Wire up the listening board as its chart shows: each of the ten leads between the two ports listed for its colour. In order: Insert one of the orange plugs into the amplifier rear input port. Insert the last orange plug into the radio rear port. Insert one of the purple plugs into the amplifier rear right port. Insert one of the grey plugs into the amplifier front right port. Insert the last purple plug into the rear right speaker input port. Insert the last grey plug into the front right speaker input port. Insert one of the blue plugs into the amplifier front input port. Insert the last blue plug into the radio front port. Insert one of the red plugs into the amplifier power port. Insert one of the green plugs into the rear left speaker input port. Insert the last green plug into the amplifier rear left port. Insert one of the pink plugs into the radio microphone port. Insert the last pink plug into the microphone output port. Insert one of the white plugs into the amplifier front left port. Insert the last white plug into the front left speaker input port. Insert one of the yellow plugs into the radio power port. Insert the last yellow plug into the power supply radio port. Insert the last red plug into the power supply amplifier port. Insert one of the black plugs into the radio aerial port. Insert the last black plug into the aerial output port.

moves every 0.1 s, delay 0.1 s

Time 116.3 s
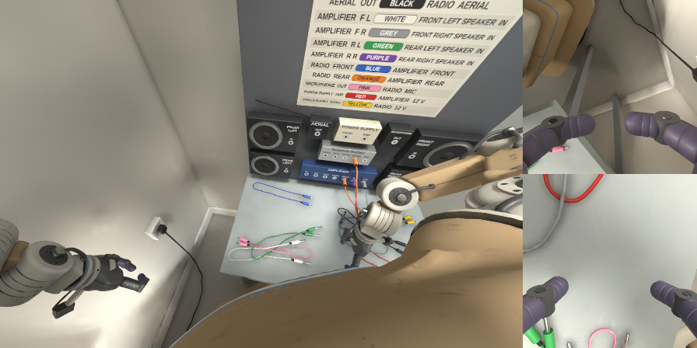C550 R575662295496600492486491401068t500457644i500542645e618554305 L418633274511598517415500553021t500519630i500481631e371555230 E474550

R519509511
R509504505
R503500501
hold
hold
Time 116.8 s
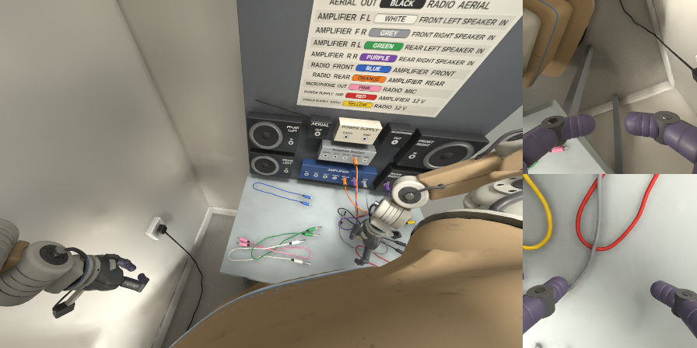C550 R584666300496600491486490402068t500457644i500542645e621552303 L418633274511598517415500553021t500519630i500481631e371555230 E474550

hold
hold
R498499498
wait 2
R499498499
hold
R500499499
R499505500502500500500
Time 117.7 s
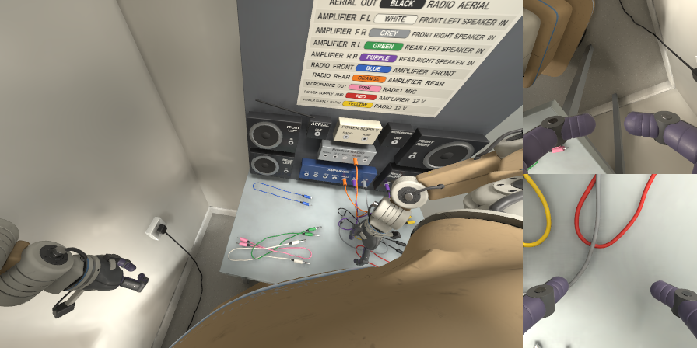C550 R584666300496600491486491402068t500457644i500542645e621552303 L418633274511598517415500553021t500519630i500481631e371555230 E474550

R498511502504500500500
R498514502
R498514500e492510507
R498509496
R497504491
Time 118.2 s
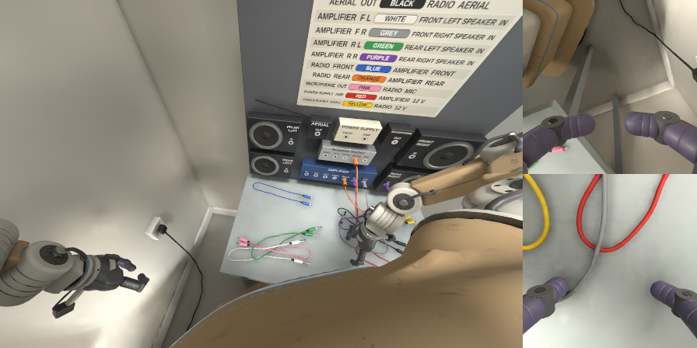C550 R583672301496600494486494401068t500457644i500542645e618556305 L418633274511598517415500553021t500519630i500481631e371555230 E474550

R495501482
R493501474
R492501468t500504500
R491501464
R490500460t500505500
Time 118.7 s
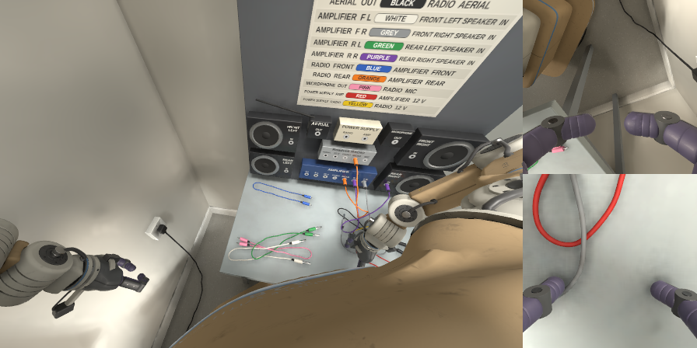C550 R580673292496600496485495401072t500454644i500542645e618559304 L418633274511598517415500553021t500519630i500481631e371555230 E474550

R490500460t500505500
R490500462t500506499
R490500464
R491500467t500504500
R493500470t500502500
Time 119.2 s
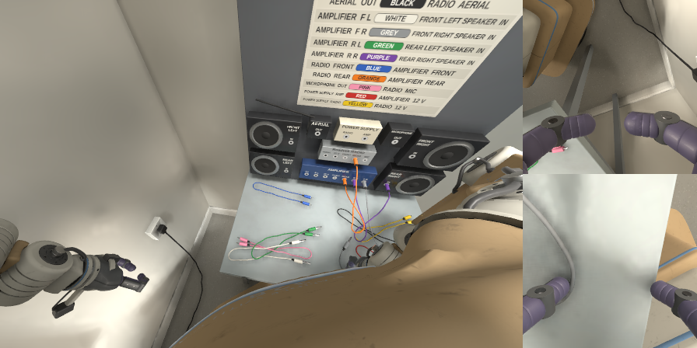C550 R575673272496600495485495401067t500459643i500542645e617566301 L418633274511598517415500553021t500519630i500481631e371555230 E474550

R494500476t500501501
R496500483
R498500489
Rt500502500
hold
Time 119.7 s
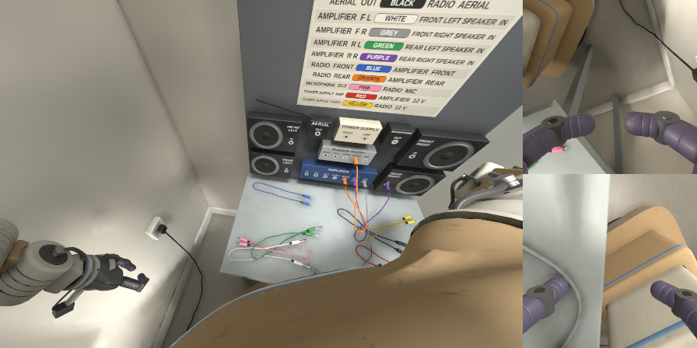C550 R572673262496600495485495401069t500457644i500542645e615572298 L418633275511598517415500553021t500519630i500481631e371555230 E474550

hold
hold
hold
hold
Rt500504500
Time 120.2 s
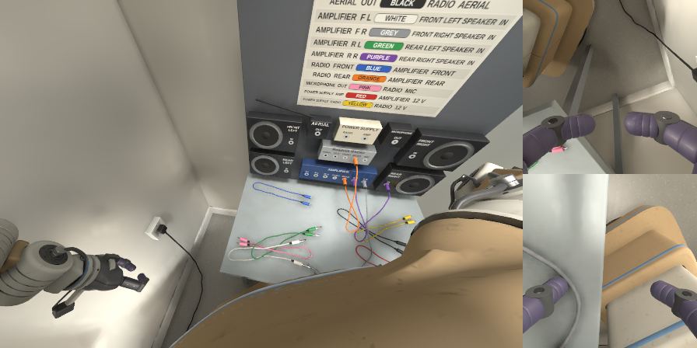C550 R572673262496600495485495401069t500456644i500542645e615572298 L418633274511598517415500553021t500519630i500481631e371555230 E474550

hold
hold
hold
hold
hold
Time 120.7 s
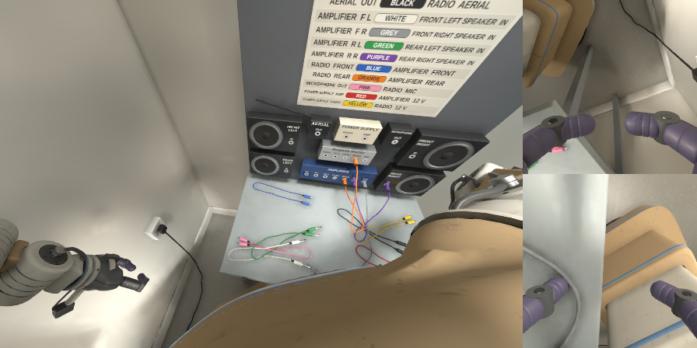C550 R572673262496600495485495401069t500456644i500542645e615572298 L418633274511598517415500553021t500519630i500481631e371555230 E474550

hold
hold
hold
hold
hold
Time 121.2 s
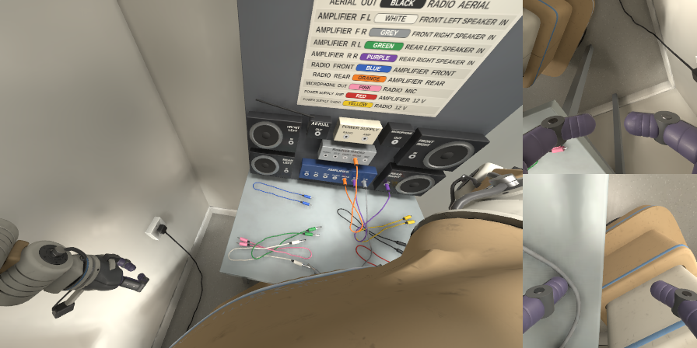C550 R572673262496600495485495401069t500456644i500542645e615572298 L418633274511598517415500553021t500519630i500481631e371555230 E474550

Rt500504500
R499498498499500501500t500506496i500493490
R495488502t500510491i500488486
R489476510500500502500t500510487i500489488
R478468522501500503500t500508490i500490494e498482517
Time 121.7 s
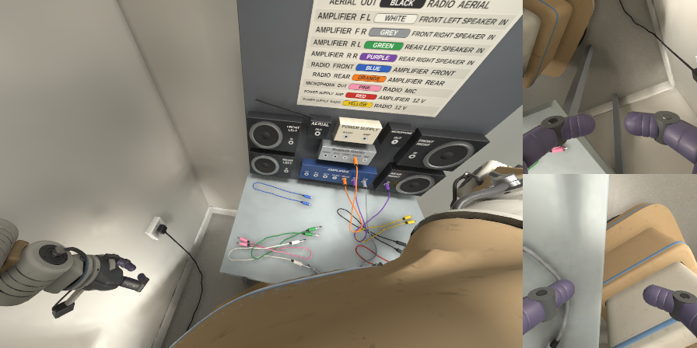C550 R570669263495600495485494401050t500465638i500532634e616571298 L418633275511598517415500553021t500519630i500481631e371555230 E474550

R468467531501499503500i500491498e485487529
R463469536501499503500i500495500e470493539
R462471541501500503500t500503500i500495500e457493544
R462474543502500502500t500506500i500495500
R463476543502499501500t500507500
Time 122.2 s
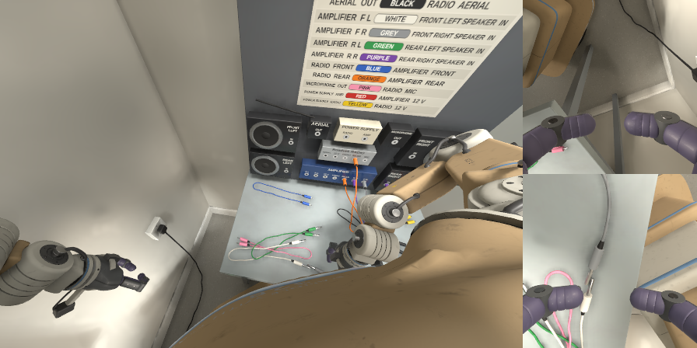C550 R551653282487599497486495401033t500473630i500522631e606564313 L418634274510598517415500553021t500519630i500481631e371555230 E474550

R461477543501499501500
R459477544501500501500t500503500
R459478543502500502500t500502500
R460479541502499503500t500499499i500498499e475479515
R464481537501499503500t500502498i500494497
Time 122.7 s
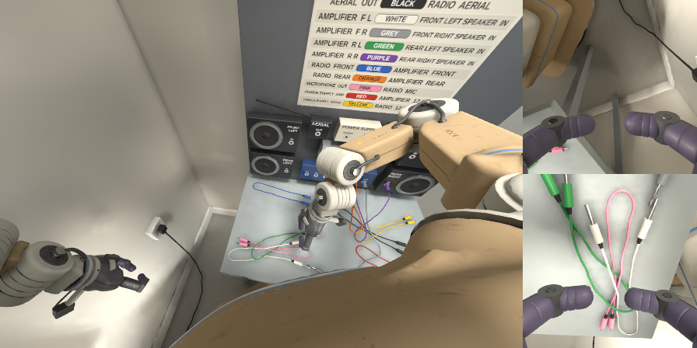C550 R530641306483599500488498401023t500479630i500519630e588555328 L418634274511598517415500553021t500519630i500481631e372555229 E474550

R467482534501500503500t500501499i500498499
R476486525502500503500t500504499i500496498
R484491516t500501501i500503502
R492495507
R498498502501500501500
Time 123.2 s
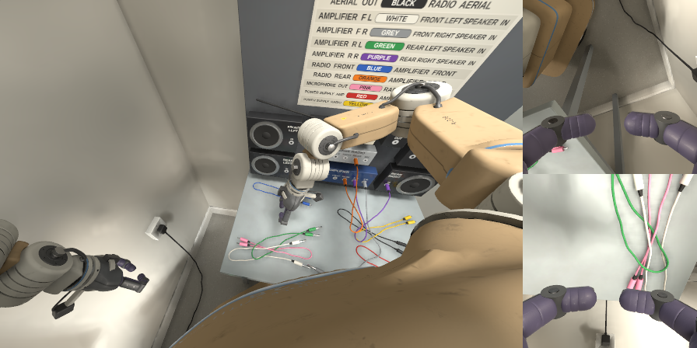C550 R516635320479598501488499401017t500482629i500516629e579548332 L419633274511598517415500553021t500519630i500481631e372555229 E474550

hold
hold
hold
hold
R502499499
hold
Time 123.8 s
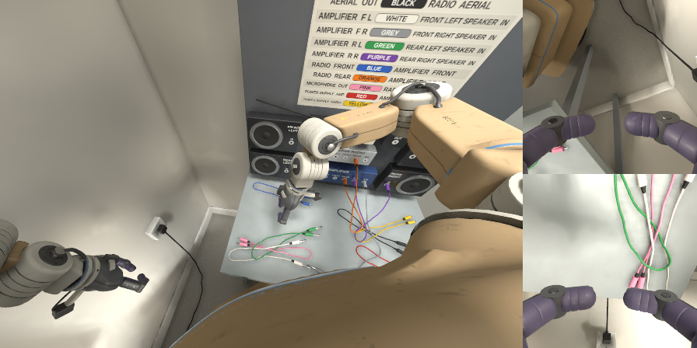C550 R516635320479598502488499401020t500481630i500518631e579548332 L419633274511598517415500553021t500519630i500481631e372555229 E474550

R502499498
hold
hold
hold
B500498496
B498493487
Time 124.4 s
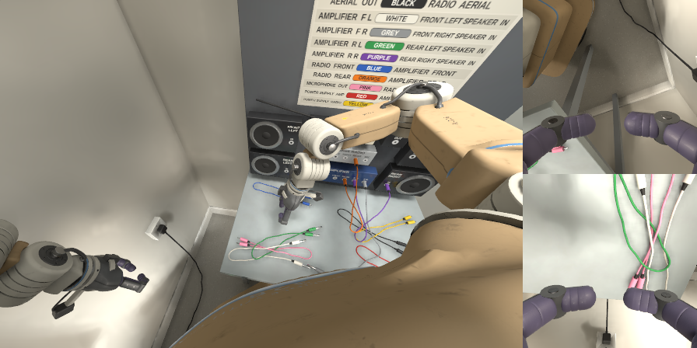C550 R516635320479598502488499401020t500481630i500518631e580549332 L419633274511598517415500553021t500519630i500481631e372555229 E474550

R501499500 B494486475
B492479462
B490472450
B487467441
B485464434
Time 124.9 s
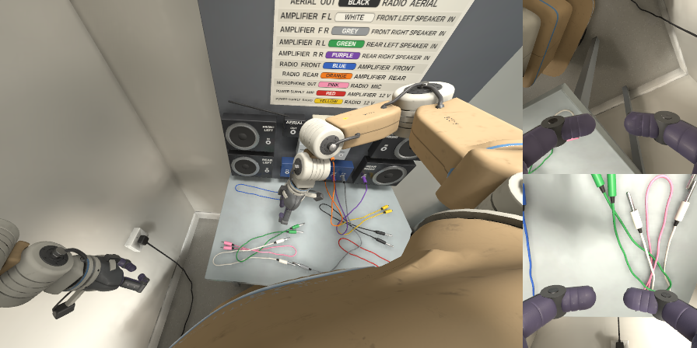C550 R517635320479598502488500401020t500481630i500518631e581548332 L419633274511598517415500553021t500519630i500481631e373555230 E474550

B483461428
B483459426
B484459426
B484461428
B484463432
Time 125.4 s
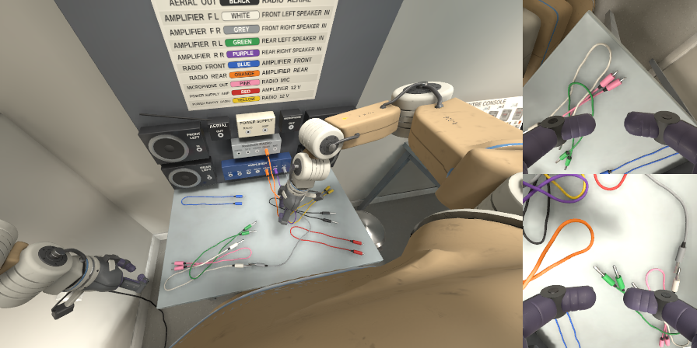C550 R516635320478598502488499401020t500481630i500518631e580548331 L418633274511598517415500553021t500519630i500481631e371555229 E474550

B487468441
B489471449
B491477460
B494485472
B497493486
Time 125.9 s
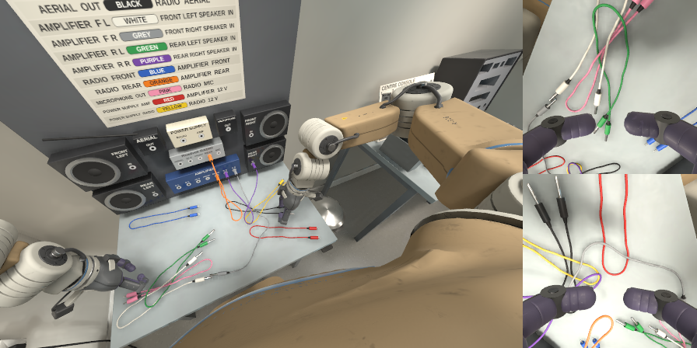C551 R516635320478598502488499401020t500481630i500518631e580549331 L418633274510598517415500553021t500519630i500481631e371555230 E474550

B500496493
B503492487
B505486475
B506478461
B508472450
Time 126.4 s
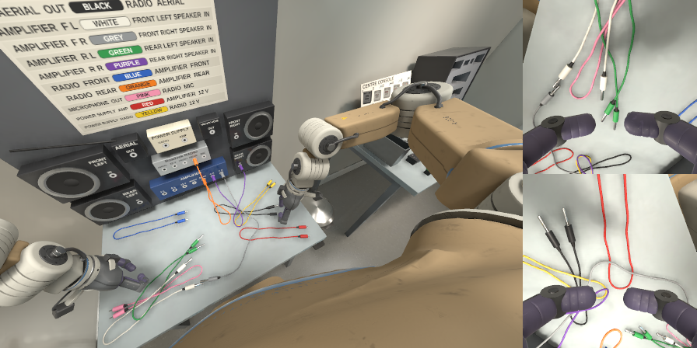C550 R517634321479598502488500401020t500481630i500518631e581549333 L419634275511598518415500553021t500519630i500481631e373555230 E474550

B509467441
B510462434
B511458428
B510458426
B510458426
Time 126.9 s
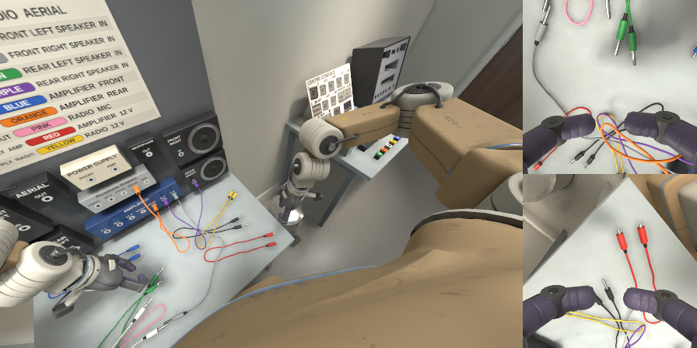C550 R517635320479598502488500401020t500481630i500518631e581549332 L419633274511598517415500553021t500519630i500481631e372555230 E474550

B511458427
B510463435
B508466441
B507472452
B506479463
